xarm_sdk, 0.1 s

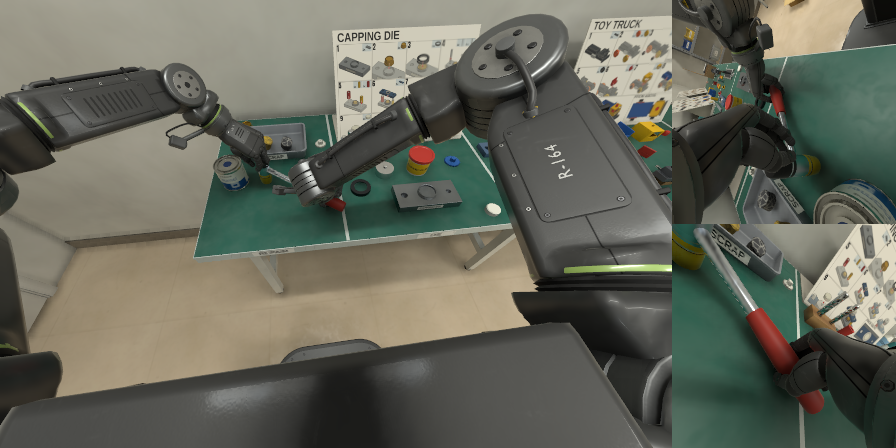R 505 -28 12, -1 -1 -100, 93 -36 -1, 0, tips 13 35 103, 19 48 104, 5 44 102, -9 36 46, -18 35 43. L 580 135 98, 31 4 -95, 38 91 16, 3, tips 13 -32 104, 21 -48 105, 5 -48 105, -8 -33 55, -17 -33 49. Base. Camera 124 -8 490, 54 -7 -84, -13 -99 0
right.set_servo_cartesian([505.2, -28.2, 12.4, -179.6, 0.9, 68.8])
right.set_gripper_position(0)
right.move_thumb(13.0, 34.8, 102.6)
right.move_index(19.3, 47.7, 104.1)
right.move_middle(4.8, 43.6, 101.9)
right.move_ring(-8.7, 36.4, 46.4)
right.move_little(-18.2, 34.8, 42.9)
left.set_servo_cartesian([580.2, 134.8, 98.4, 170.6, 15.3, 155.2])
left.set_gripper_position(36)
left.move_thumb(12.7, -31.9, 103.9)
left.move_index(20.5, -48.3, 105.1)
left.move_middle(4.9, -47.6, 104.9)
left.move_ring(-8.3, -33.5, 54.9)
left.move_little(-17.4, -32.8, 49.1)
base.move(0.0, 0.0, 0.0)

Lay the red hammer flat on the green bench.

right.set_servo_cartesian([505.1, -27.8, 13.4, -179.7, 0.8, 69.0])
right.move_thumb(11.1, 44.8, 98.6)
right.move_index(18.0, 41.4, 102.0)
right.move_middle(4.8, 43.0, 101.5)
right.move_ring(-8.8, 36.2, 46.3)
right.move_little(-17.7, 34.6, 43.2)
left.set_servo_cartesian([577.3, 132.5, 99.5, 169.2, 26.4, 155.2])
left.set_gripper_position(133)
left.move_thumb(12.7, -26.9, 103.9)
left.move_index(19.5, -51.4, 105.1)
left.move_middle(4.9, -51.6, 104.9)
left.move_ring(-8.3, -33.5, 55.1)
left.move_little(-17.2, -32.9, 49.3)
base.move(0.1, 0.0, 0.0)
